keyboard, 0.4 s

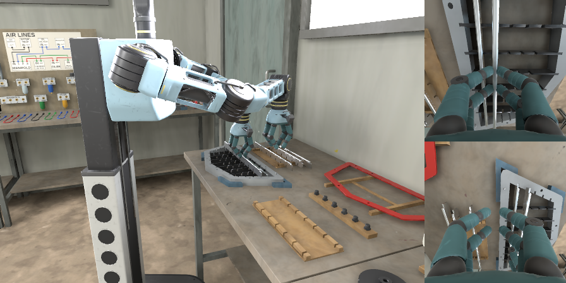R 236 338 1068, 0 100 0, -95 0 -31, 13, tips 19 -15 131, 19 14 131, -19 14 131, -19 -14 131. L 109 410 1179, -2 100 2, -95 -2 -31, 1, tips 18 8 130, 19 -9 130, -19 -9 130, -19 8 130. Base. Camera 467, -1 29 96, 100 2 0

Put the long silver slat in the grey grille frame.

R> x1 L> f5 w1 k1 x1
